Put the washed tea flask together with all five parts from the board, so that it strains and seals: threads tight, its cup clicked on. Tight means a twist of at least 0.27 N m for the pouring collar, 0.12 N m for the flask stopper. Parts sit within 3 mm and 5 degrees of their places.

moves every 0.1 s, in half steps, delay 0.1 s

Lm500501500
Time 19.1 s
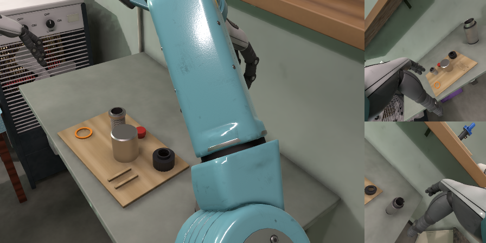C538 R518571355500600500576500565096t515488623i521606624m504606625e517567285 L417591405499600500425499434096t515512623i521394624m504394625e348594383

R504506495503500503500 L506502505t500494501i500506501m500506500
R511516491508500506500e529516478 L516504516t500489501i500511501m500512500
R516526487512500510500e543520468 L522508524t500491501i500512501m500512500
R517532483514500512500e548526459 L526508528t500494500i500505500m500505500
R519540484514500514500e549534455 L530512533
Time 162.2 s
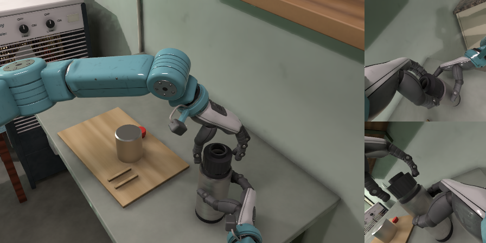C538 R526644374436518575576500565064t515509624i521588626m504588625e513645256 L526623375499600500402499479071t515496624i522411625m504410625e433589383

L502500501500444500500
L500500500500444500500e527484481
L498500499500444500500
L499500502502444501500
L499500502502444501500
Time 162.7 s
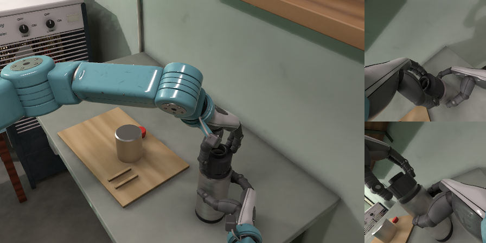C538 R526644374436518575576500565064t515509624i521588626m504588625e513645256 L526623375499600499429499430071t515496624i522411625m504410625e439586379

L500500500500444500500
Rt502537492m501486498 L500500500500444500500
L500500500500444500500
L500498500502448501500
L500500500502462501500
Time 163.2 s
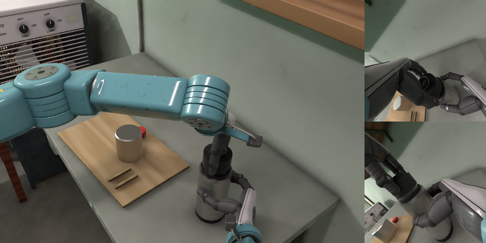C538 R526644374436518575576500565064t515509624i521588626m504588625e513645256 L526622376500600499474499404071t515496624i522411625m504410625e448585369

L500500500500478500500e515490479
L499500502500490500500
L500500500
hold
Lt500496500i500504500m500503500
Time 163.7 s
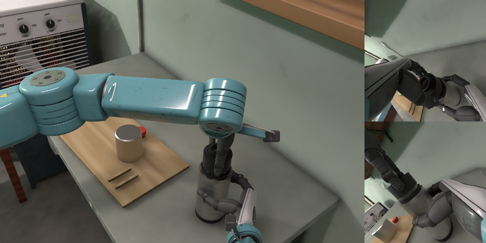C538 R526644374436518575576500565064t515509624i521588626m504588625e513645256 L526622376499600499494499400071t515496624i522411625m504410625e453583364

Lt500495500i500505500m500505500
Lt500495500i500505500
Lt500495500i500505500m500505500
Lt500496500i500505500m500505500
Lt500496500i500505500m500505500
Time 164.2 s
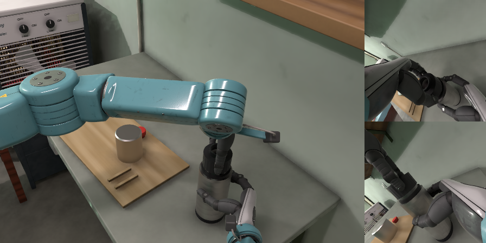C538 R526644374436518575576500565064t515509624i521588626m504588625e513645256 L526622376499600499493499400062t515492624i522415625m504415625e453583364

Lt500501500i499500500m500505500
Lt500499500i500501500m499500500
Lt500489499i499507499m500503499
Lt501478498i500514499m500506499
Lt502472495i499518497m501509498
Li499517498
Lt502472495i499519497m500510498
hold
Lt501473495
hold
L500502500500506500500
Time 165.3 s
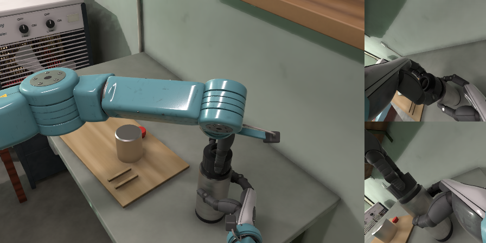C538 R526644374436518575576500565064t515509624i521588626m504588625e513645256 L526622376499600499493499400053t515488624i521419625m503420625e453583364

L500502500500514500500
L500504500500516500500
L500504500500516500500
L500504500500518500500
L500502500500518500500
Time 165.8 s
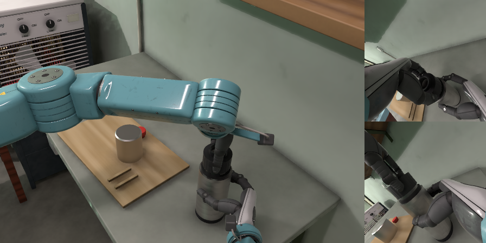C538 R526644374436518575576500565064t515509624i521588626m504588625e513645256 L526622376499600499483499401053t515488624i521419625m503420625e450584367

L500502500500516500500
L500504500500516500500
L500502500500516500500
L500502500500518500500
L500504500500518500500
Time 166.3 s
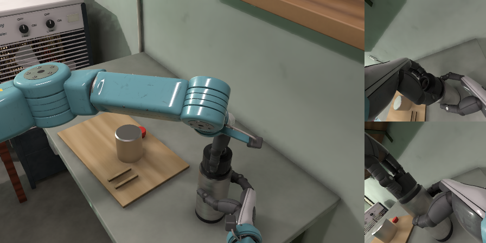C538 R526644374436518575576500565064t515509624i521588626m504588625e513645256 L526622376499600500468500405053t515488624i521419625m503420625e447584371

L500502500500516500500
L500502500500516500500
L500504500500516500500
L500504500500516500500
L500502500500518500500
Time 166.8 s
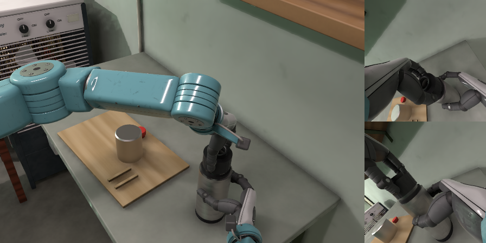C538 R526644374436518575576500565064t515509624i521588626m504588625e513645256 L526623376499600500454500411053t515488624i521419625m503420625e444585374

L500502500500518500500
L500504500500516500500
L500504500500516500500
L500502500499518502500
L500502500500518500500
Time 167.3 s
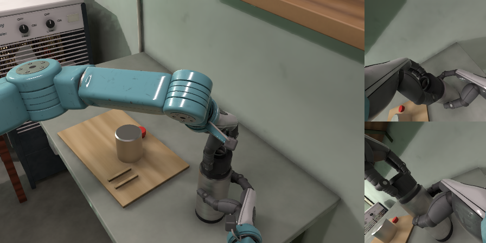C538 R526644374436518575576500565064t515509624i521588626m504588625e513645256 L526623375499600500441500419053t516488624i521419625m503420625e441586377

L501504498500516500500
L500502500500512500500t499473495m502510498
L500502500500508500500
L500502500500506500500
L501502498500506500500
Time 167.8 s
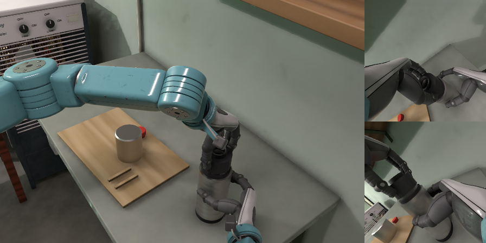C538 R526644374436518575576500565064t515509624i521588626m504588625e512645256 L526623375499600500432499427053t516488624i521419625m504420625e439586378

L501502498500506500500
R500500500500500500500 L500500500500498500500
hold
hold
hold
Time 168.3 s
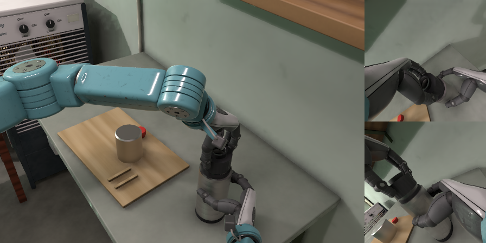C538 R526644374437518575576500564064t515509624i521588626m504588625e512645256 L526623375499600500431499427053t515488624i522419625m504420625e439586378

hold
L500500500500504500500
L500502500500506500500
L500502500500508500500
L500502500500508500500
L500502500500508500500
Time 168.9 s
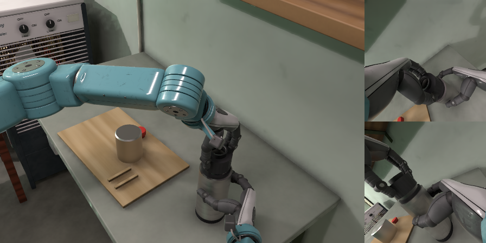C538 R526644374437518575577500564064t515509624i521588626m504588625e512645256 L526623375499600500429499429053t516488624i521419625m504420625e439587379

L500500500500506500500
hold
hold
L502500501500506500500
L502500501500508500500
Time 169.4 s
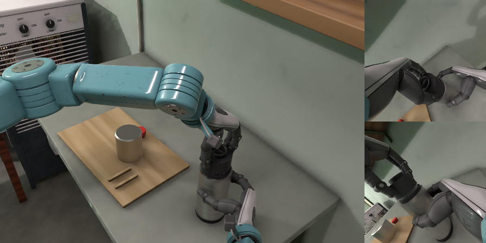C538 R526644374437518575577500564064t515509624i521588626m504588625e512645256 L526622375499600500427499432053t516488624i521419625m504420625e438587379

L500500500500508500500
L500500500500508500500t497473494
L500500500500508500500
L500500500500508500500
hold
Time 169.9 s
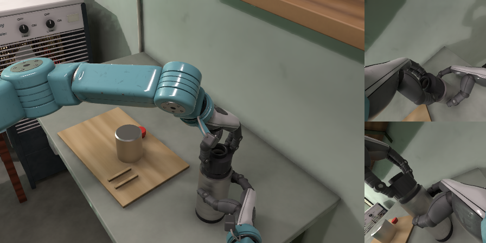C538 R527644374437518576577500564064t515509624i521588626m504588625e512645256 L526623376499600500423499436053t516488624i521419625m504420625e437587380

hold
L500500500500504500500
L500500500500508500500
L500500500500508500500
L500500500500508500500
L500500497500508500500
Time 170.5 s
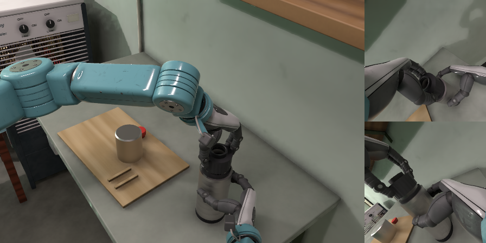C538 R527644374437518576577500564064t515509624i521588626m504588625e512645256 L526623376499600500420499440053t517488624i521419625m504420625e437587380

L498502499500508500500
Lt495473495
hold
L500500500500504500500
hold
